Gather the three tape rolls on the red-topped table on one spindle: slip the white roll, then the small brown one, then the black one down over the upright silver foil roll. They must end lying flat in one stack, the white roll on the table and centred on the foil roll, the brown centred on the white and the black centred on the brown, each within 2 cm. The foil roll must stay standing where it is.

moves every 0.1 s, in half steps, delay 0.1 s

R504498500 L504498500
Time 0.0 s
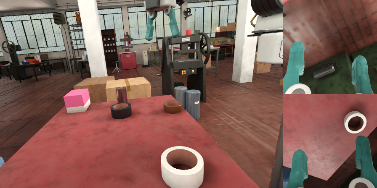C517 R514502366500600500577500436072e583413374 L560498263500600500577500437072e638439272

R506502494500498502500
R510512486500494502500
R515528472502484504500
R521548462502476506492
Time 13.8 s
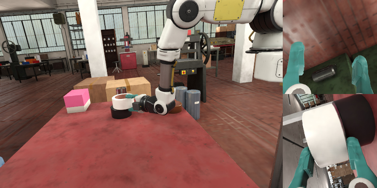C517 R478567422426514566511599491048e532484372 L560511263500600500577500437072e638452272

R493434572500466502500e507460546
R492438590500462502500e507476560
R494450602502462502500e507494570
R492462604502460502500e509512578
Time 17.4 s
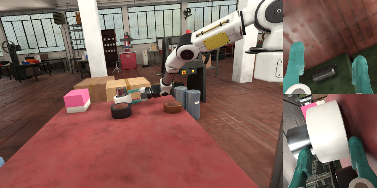C517 R476577469402519509518598498054e546511413 L560511263500600500577500437072e638452272

R530494499
R520494498
R508496498
hold
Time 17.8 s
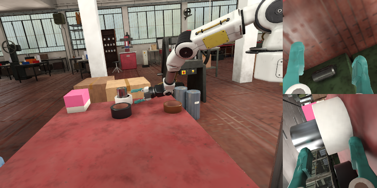C517 R480577469402519509519598498055e545509413 L560511263500600500577500437072e638452272

hold
R506488500498502496500
R512476496496506492500
R522466490494510488500
R534464481492512482500
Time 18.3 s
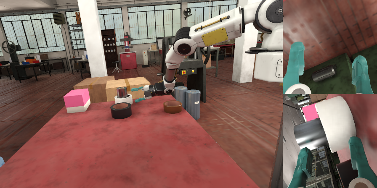C517 R482574469403523511522597496055e543505412 L560511263500600500577500437072e638452272

R549466471488514476500
R559470465487516472496
R565476459487516468500
R569482457489514466490
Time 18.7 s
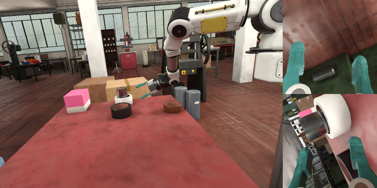C517 R492568463410540519538592486055e537489403 L560511263500600500577500437072e638452272

R569490455489512466500
R571494457489510466493
R573498455489510464500
R573498455489508462494
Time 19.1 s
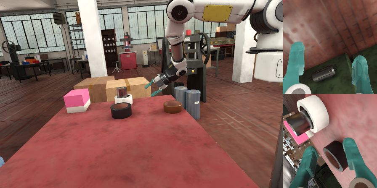C517 R505566454424561522556579476038e535476393 L560511263500600500577500437072e638452272

R573500453489506462500e509450466
R573504453489504462500
R573506453489502462500
R575508453489500462500
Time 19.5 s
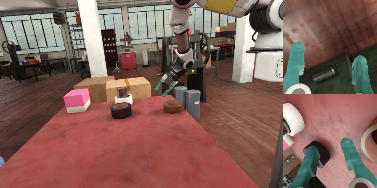C517 R520567445443580520573560468033e537467386 L560511263500600500577500437072e638452272

R573510453489498462500
R573514455489498462500
R565516459489498466500
R559516465491496470500
